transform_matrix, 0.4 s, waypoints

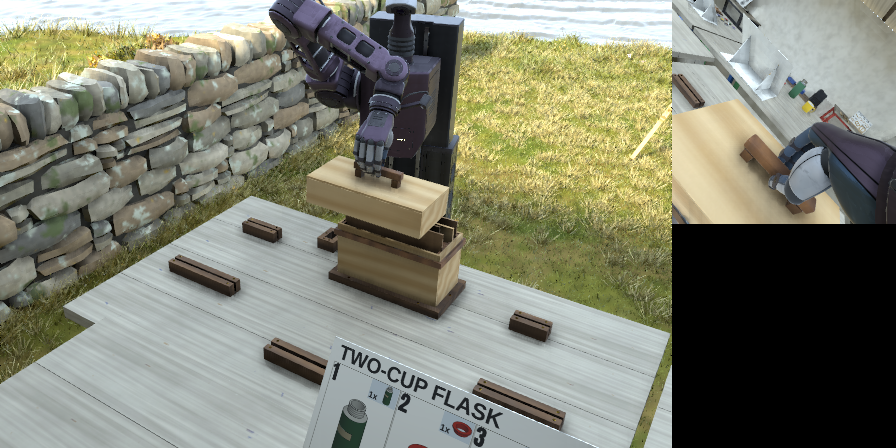R 444 63 314, 9 0 -100, 99 -5 9, 9, tips 13 27 104, 17 50 105, 4 48 105, -10 46 102, -22 45 91. Base. Camera 1652 400 893, -82 -29 -49, -34 94 1
matrix: 0.050 0.995 0.090 0.444 0.999 -0.050 -0.004 0.063 0.001 0.090 -0.996 0.314; gripper: 0.009; thumb: 0.013 0.027 0.104; index: 0.017 0.050 0.105; middle: 0.004 0.048 0.105; ring: -0.010 0.046 0.102; little: -0.022 0.045 0.091
base: 0.000 0.000 0.000

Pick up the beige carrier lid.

matrix: 0.060 0.995 0.078 0.386 0.997 -0.063 0.034 0.096 0.038 0.076 -0.996 0.294; gripper: 0.000; thumb: 0.012 0.067 0.079; index: 0.016 0.026 0.092; middle: 0.004 0.037 0.100; ring: -0.009 0.038 0.098; little: -0.021 0.043 0.090
